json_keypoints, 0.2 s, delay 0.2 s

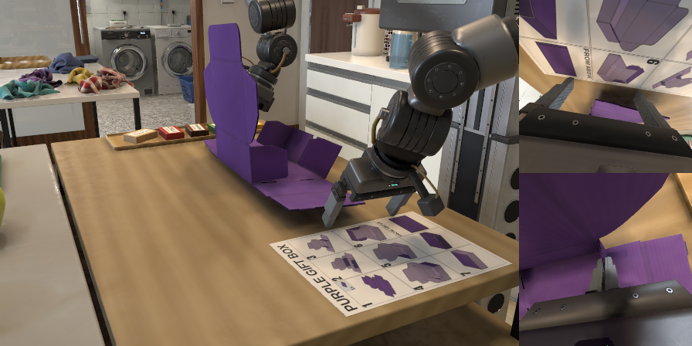R 556 -105 63, 52 3 -85, -7 -99 -8, 2. L 487 293 21, -5 -54 -84, 100 -7 -1, 108. Base. Camera 939 903 351, -38 -86 -33, -91 41 0
{"right": {"points": [493.7, -108.6, 165.9, 556.8, -94.3, 64.2, 555.2, -116.2, 62.6]}, "left": {"points": [492.6, 358.1, 121.9, 551.1, 288.5, 20.6, 423.0, 297.8, 21.6]}, "base": [0.0, 0.0, 0.000]}

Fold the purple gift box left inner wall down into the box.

{"right": {"points": [494.1, -102.2, 155.4, 557.4, -93.6, 53.3, 555.9, -113.5, 52.7]}, "left": {"points": [488.4, 334.9, 162.3, 548.5, 266.0, 61.5, 420.4, 274.4, 61.1]}}
